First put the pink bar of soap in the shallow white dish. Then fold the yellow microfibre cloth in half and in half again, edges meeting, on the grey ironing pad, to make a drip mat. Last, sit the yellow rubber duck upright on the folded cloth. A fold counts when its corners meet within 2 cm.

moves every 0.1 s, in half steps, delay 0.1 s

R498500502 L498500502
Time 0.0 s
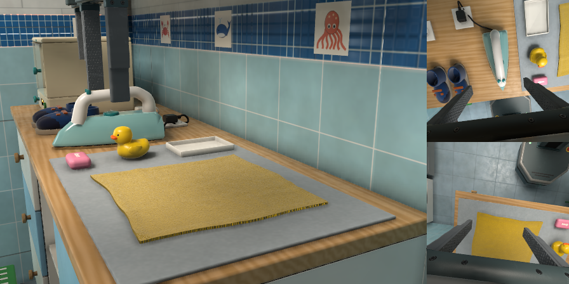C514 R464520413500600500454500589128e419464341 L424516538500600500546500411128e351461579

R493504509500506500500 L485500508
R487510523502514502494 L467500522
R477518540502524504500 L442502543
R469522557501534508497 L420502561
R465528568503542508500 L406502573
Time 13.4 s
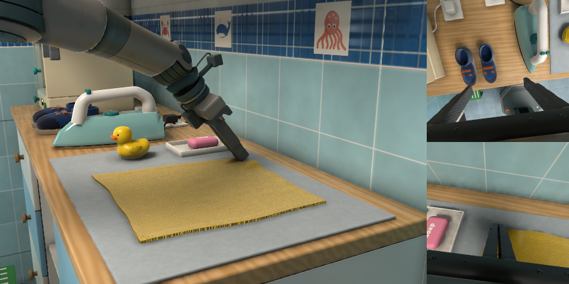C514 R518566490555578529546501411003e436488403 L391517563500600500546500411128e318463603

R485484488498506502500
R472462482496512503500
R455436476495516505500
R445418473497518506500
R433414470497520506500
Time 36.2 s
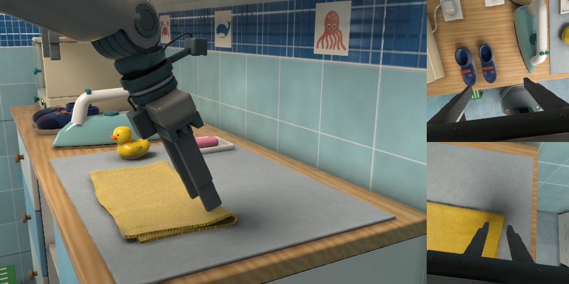C514 R499559406535592518545500410044e418470338 L392516563500600500546500411128e318463603

R498526502
R495514505500500498489
R495504507
R493502507500500500490
R495502507
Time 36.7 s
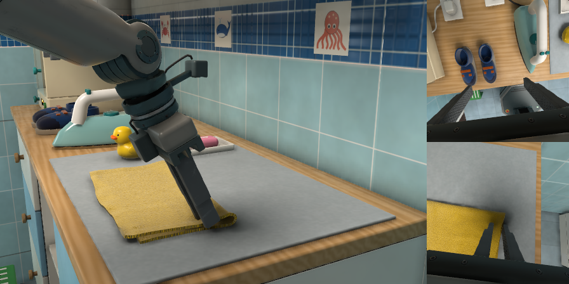C514 R500566406537591518544500410022e418473339 L391516563500600500546500411128e318463603

R495502505500500500494
R495502505500500500494
R495500505
hold
hold
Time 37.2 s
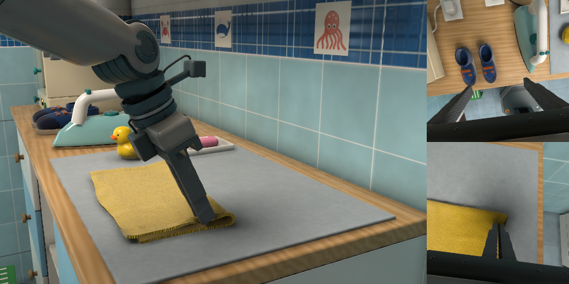C514 R499566407537591518545500410004e419473340 L391516563500600500546500411128e318463603

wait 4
R496502502
hold
hold
R498500502
hold
hold
R512490503
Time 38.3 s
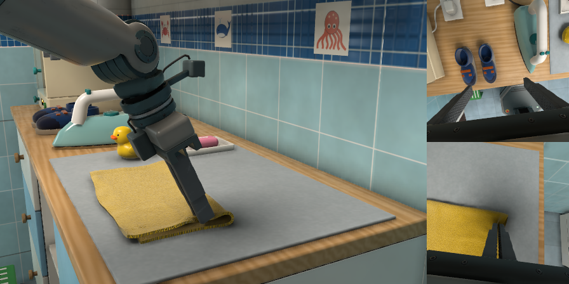C514 R499566408536591518545500410004e419473340 L391516563500600500546500411128e318463603

R523484507e513488522
R535486510
R535496510500500500510
R525502507
R514504502
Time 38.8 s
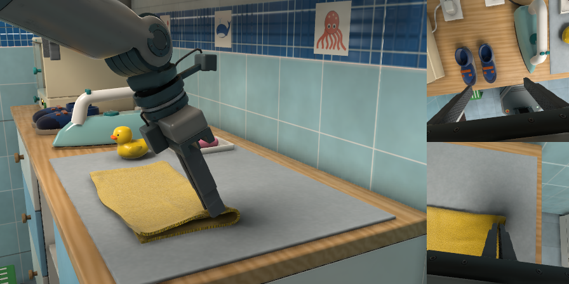C514 R504564409536591518545500411014e421471344 L391517563500600500546500411128e318463603

hold
R500500500500500498515
hold
hold
hold
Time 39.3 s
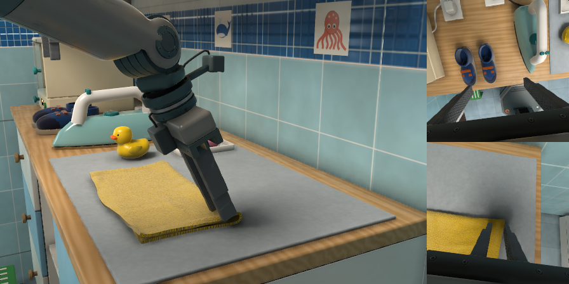C514 R506565410536591518545500410029e422472345 L391516563500600500546500411128e318463603

R494474497
R487448494500500500503
R471420488502500500500
R452414478504500502508
R427442467509500505500
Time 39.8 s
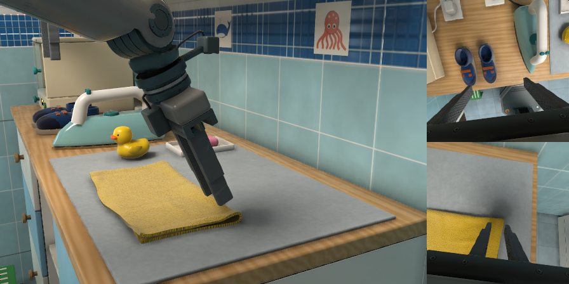C514 R503556409537591519545500410040e420469342 L392517563500600500546500411128e318463603

R409480457515500508503
R410510459517500510500
R427518467513500508500
R456514483509500505500
R477508493
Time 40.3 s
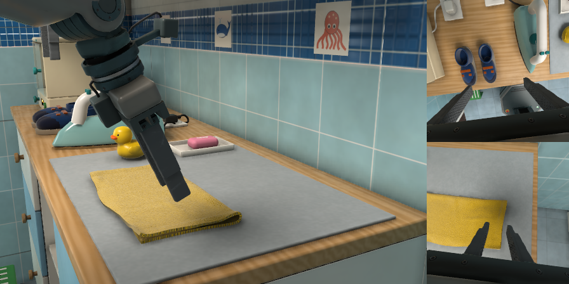C514 R488553401533591527544511411043e408470326 L391516563500600500546500411128e318463603

hold
hold
hold
R507522505e514496516
R519544512
R526562517
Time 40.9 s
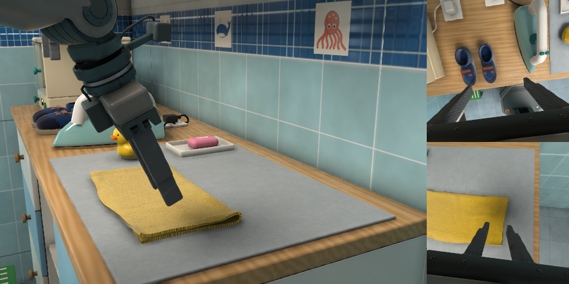C514 R486554401532590528544512411043e406471324 L391516563500600500546500411128e318463603

R528566518
R519556512
R509542507500500500489
R502524504
R498512504500502500489
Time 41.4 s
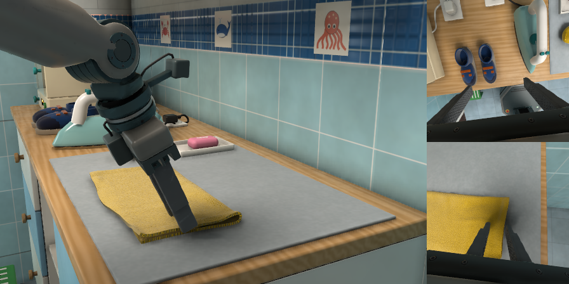C514 R491565404531591528544512411039e412473331 L392517563500600500546500411128e318463603

R497504506
R495504505498500500490
R495504507
R495504505500500500494
R493504507500500500494
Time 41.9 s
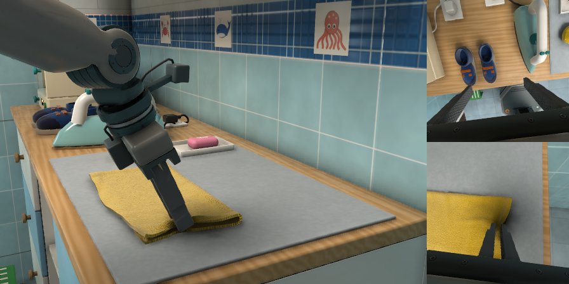C514 R491567405532591528544512411012e413473332 L391516563500600500546500411128e318463603

hold
R495506505
hold
hold
hold
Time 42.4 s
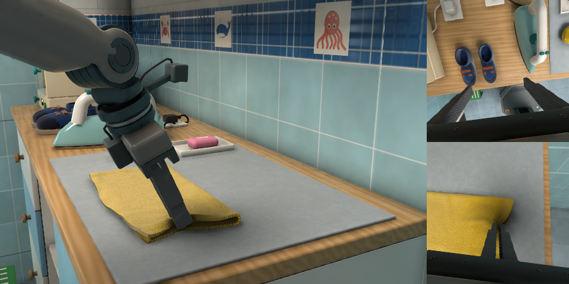C514 R491567405532591528544512411007e413473332 L391516563500600500546500411128e318463603

R491480511498500500500
R485454522494500497500
R480426536491500495500e503464506
R476408545489500493500
R471408555485500492500
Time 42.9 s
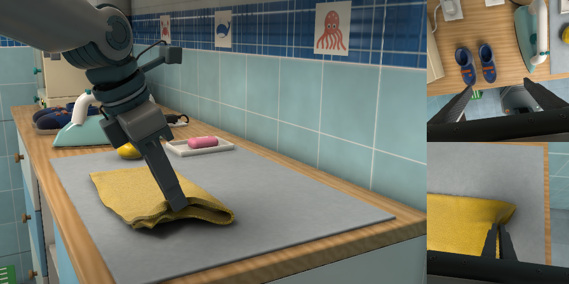C514 R489559409533591525544508410007e413471332 L391517563500600500546500411128e318463603

R466416564481500492500
R461430576479500489500
R457442585477500489500 L498502502
R453456591475500489500e549452591
R452468595475500487500
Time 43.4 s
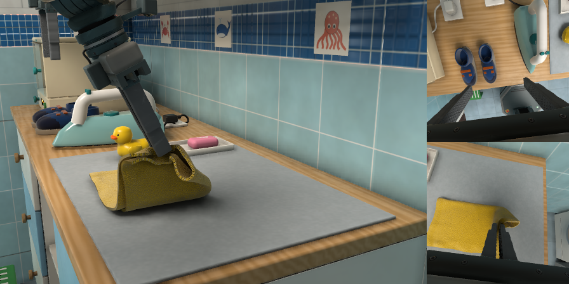C514 R482544424540591512544493410007e418463340 L391516563500600500546500411128e318463603

R450482597473500487500
R450498597471500486500
R450514595469500486500
R452528593468500484500e548488669
R455538587470500484500e538494670
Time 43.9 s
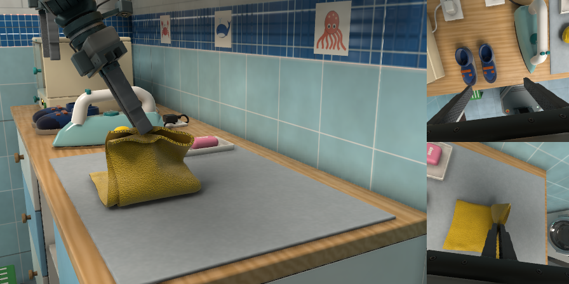C514 R472542444548588494542471414006e429455365 L391517563500600500546500411128e318463603

R458544581471500486500
R463546570477500489500 L498502498
R468546561483500492490
R471546553487500492500
R474546549489498493500
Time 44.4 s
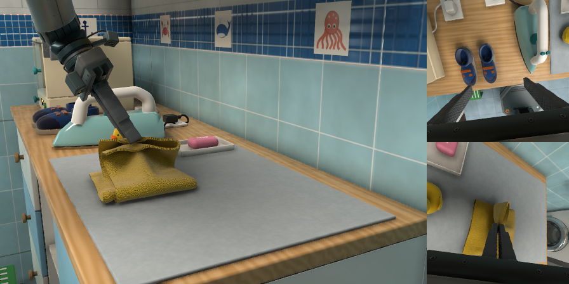C514 R465550458555581479539454420005e435457396 L391517563500600500546500411128e318463603

R475546543489498493500
R479542538491500495510
R485528524492500497500
hold
L498500498
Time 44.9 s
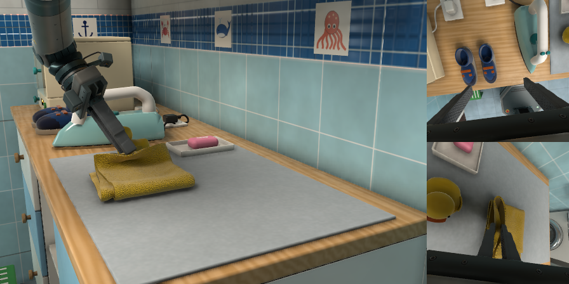C514 R460558467558577473537446425015e435464413 L391517563500600500546500411128e318463603

R498502498500500500515
hold
hold
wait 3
R500500496
hold
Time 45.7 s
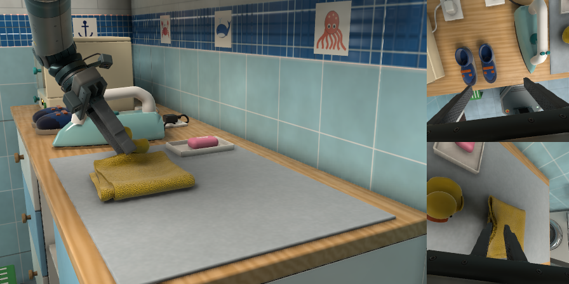C514 R460559468558577473537445425030e435464414 L391517563500600500546500411128e318463603

hold
hold
hold
R492476501
R483448506500500500505e496464500
R475424521504500502500e494448501
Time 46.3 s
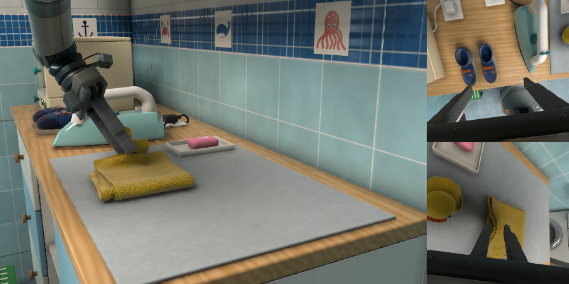C514 R460558467558577473537445425030e435464413 L391517563500600500546500411128e318463603

R472418535507502507515e491444505
R476438549516504514500
R483466556523506523515
R488490565531508530500
R492502569532508532515
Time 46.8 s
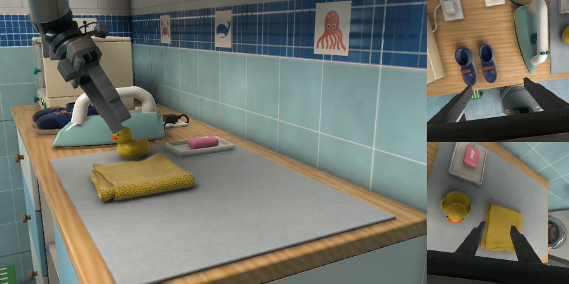C514 R456544475553582478539454420065e434455413 L391517563500600500546500411128e318463603

R491506573532506532500
R493506576532506532515
R493506576533506530500
R493504572533508530505
R493502558527506523500
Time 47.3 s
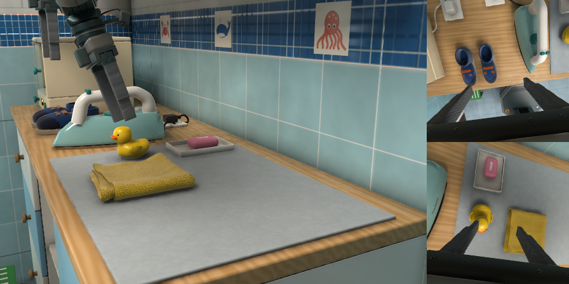C514 R454545490531595496542482411095e435460411 L391517563500600500546500411128e318463603

R495502542520504517500
R497502526513502510500
R497502512
hold
hold
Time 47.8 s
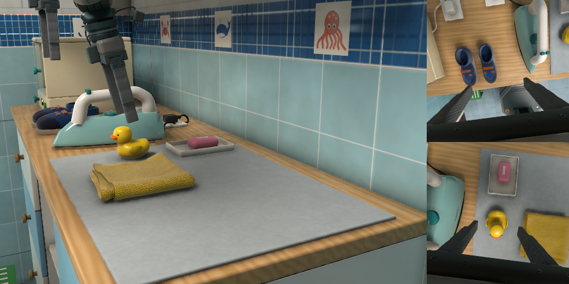C514 R454545499519598508540500408100e435465410 L391517563500600500546500411128e318463603

hold
R504524500e499504506
R508548503500498500497e500520514
R513576506
R515586506
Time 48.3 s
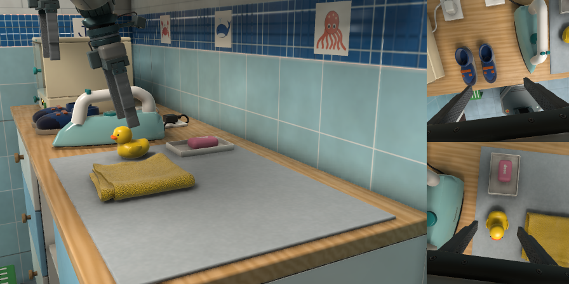C514 R454550499519598509541500409097e435466410 L391517563500600500546500411128e318463603

R514584504
R508570501
R504554500
R500544498
R500528500
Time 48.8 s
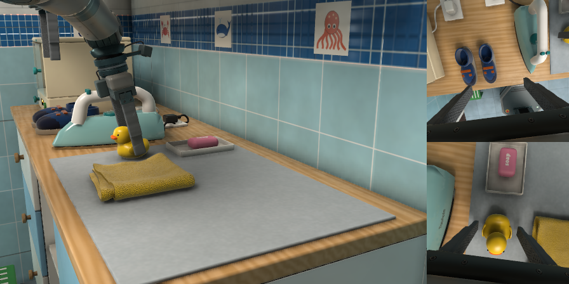C514 R457565500519598508541500409097e436475413 L391517563500600500546500411128e318463603

hold
R498506500
R498502498500500500488
hold
hold
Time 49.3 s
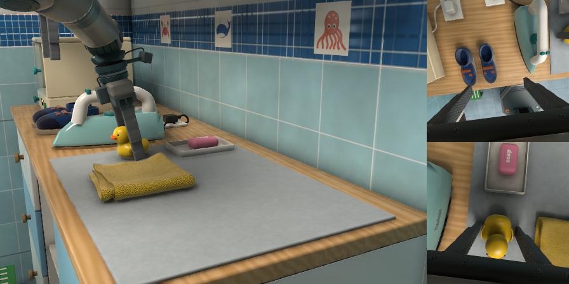C514 R457567500519598509541500409085e435477414 L391517563500600500546500411128e318463603

hold
R498500500500500500488
hold
R498500500500500500488
hold
hold
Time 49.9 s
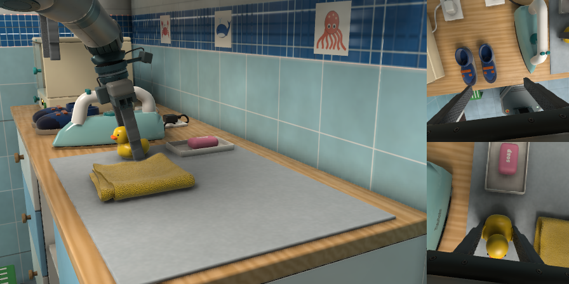C514 R457567500519598508541500409067e435477414 L391517563500600500546500411128e318463603

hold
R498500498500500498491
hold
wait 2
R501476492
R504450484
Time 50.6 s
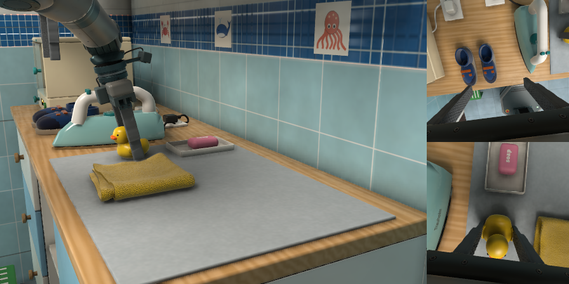C514 R457567500519598508541500409067e435477414 L391517563500600500546500411128e318463603

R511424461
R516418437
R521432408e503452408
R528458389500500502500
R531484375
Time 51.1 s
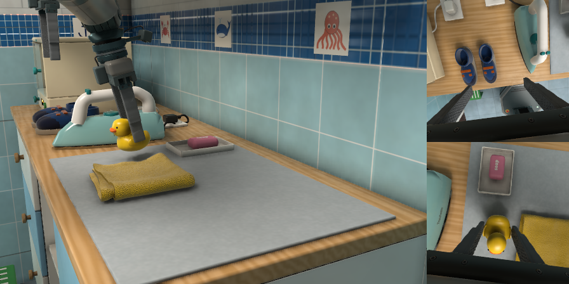C514 R459554492520598509541500409068e436469403 L391517563500600500546500411128e318463603

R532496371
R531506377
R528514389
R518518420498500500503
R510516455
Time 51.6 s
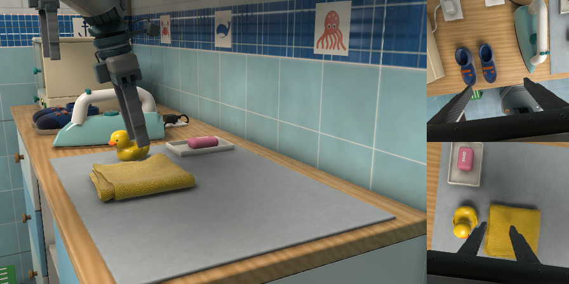C514 R465552469519598509541500409058e435468380 L391517563500600500546500411128e318464603

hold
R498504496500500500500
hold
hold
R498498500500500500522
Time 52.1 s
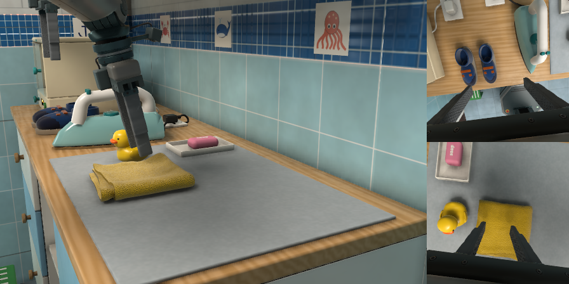C514 R467554461519598508541500409061e434469375 L391517563500600500546500411128e318464603

R495480505
R492460515500500500509
R484442534500498500500
R475438555500496500500
R466454580500494500500
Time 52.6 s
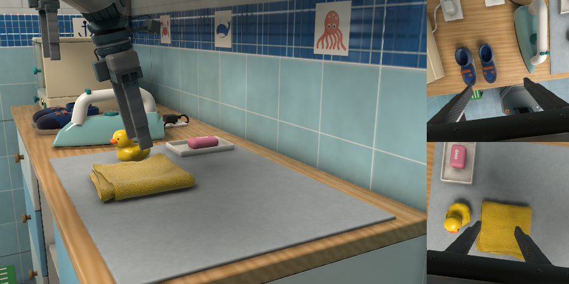C514 R466549463519598509541500409084e434467376 L391517563500600500546500411128e318464603

R458480596500492500503
R455500603500490500500e510496596
R455508601500490500500e507498594
R464508584e504500581
R472508563502494500500e501500557
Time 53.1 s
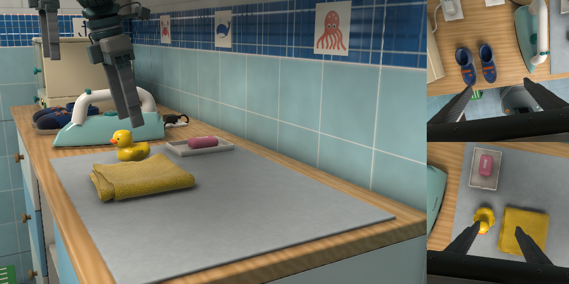C514 R459544480518598509546500411087e436464392 L391517563500600500546500411128e318463603

R483504536e500500532
Re500502516
hold
hold
hold
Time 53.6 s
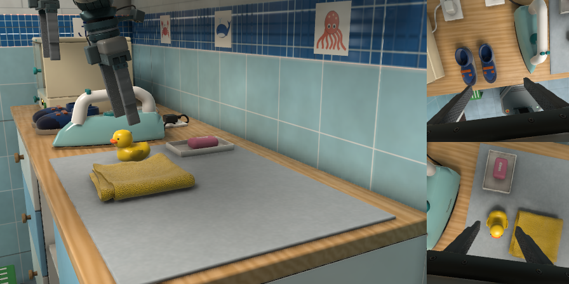C514 R455545490518598510549500413087e436464400 L391517563500600500546500411128e318464603

R502524500500500498497
R508548503500500498495
R513576506
R517586508500500500500
R513584508
R509570505
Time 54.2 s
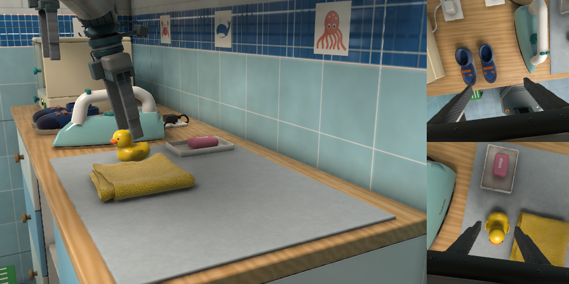C514 R457555491518598510549500413082e436470402 L391517563500600500546500411128e318464603

R504554502
R500544500
R498528500
R498516498
hold
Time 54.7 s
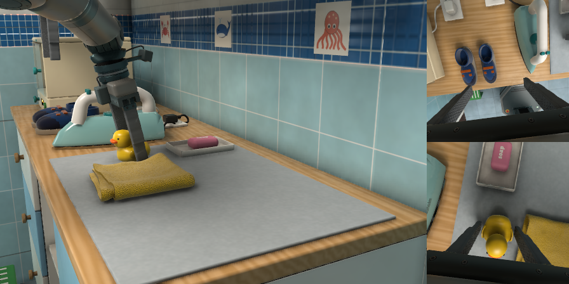C514 R458566492518598510549500413082e436477404 L391517563500600500546500411128e318464603

R498502498500500500492
hold
hold
hold
R500500500500500500493
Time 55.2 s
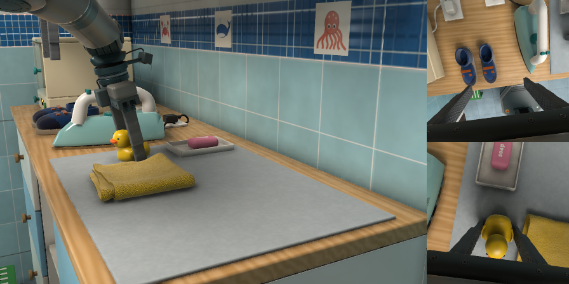C514 R458567492518598510549500413074e436478404 L391517563500600500546500411128e318464603

hold
R500500500500500500490
R498500498500500500490
hold
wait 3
R501474494
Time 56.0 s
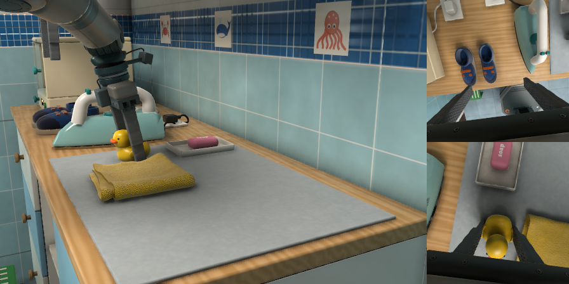C514 R458567492518598510549500413067e436478404 L391517563500600500546500411128e318464603

R504448484e500464484 Le504500498
R509420461
R516416435
R526434406
R530462385
